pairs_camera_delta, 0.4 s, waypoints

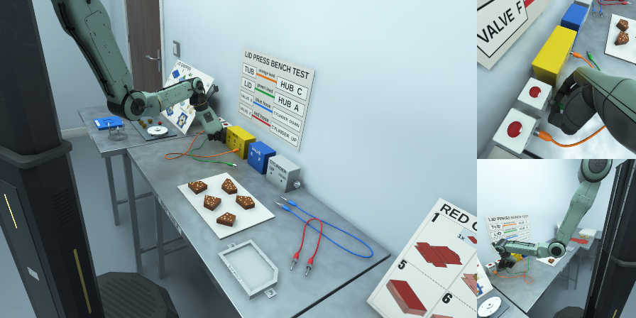R -102 -106 1420, 3 49 87, 51 74 -44, 0, tips 24 42 129, 25 67 132, 8 55 75, -14 51 67. Base. Camera 641, 8 -87 -49

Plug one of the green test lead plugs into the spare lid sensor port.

position x=-16 y=+4 z=-9 rotation rx=+0.0 ry=-0.1 rz=-0.1 thumb thumb_x=-2 thumb_y=+7 thumb_z=-4 index index_x=+1 index_y=-9 index_z=-6 middle middle_x=+0 middle_y=+0 middle_z=+0 ring ring_x=+0 ring_y=+0 ring_z=+0 | base forward=+0 left=+0 turn_left=+0.1
